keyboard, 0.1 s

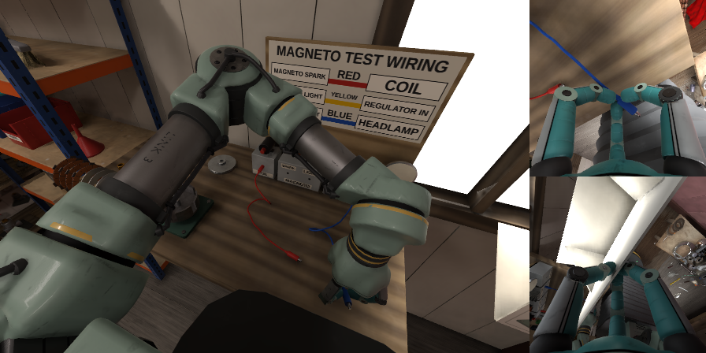R 621 184 51, 0 100 0, -40 0 -92, 0, tips 0 -11 146, 4 2 146, -5 2 145. L 149 449 171, 0 100 -1, 87 0 -49, 10, tips 0 13 132, 10 -6 130, -10 -8 132. Base. Head 23 42. Camera 507, 0 67 74, 100 0 0

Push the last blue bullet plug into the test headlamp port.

R> z34 L> d12 r8 w7 k1 q10 x10
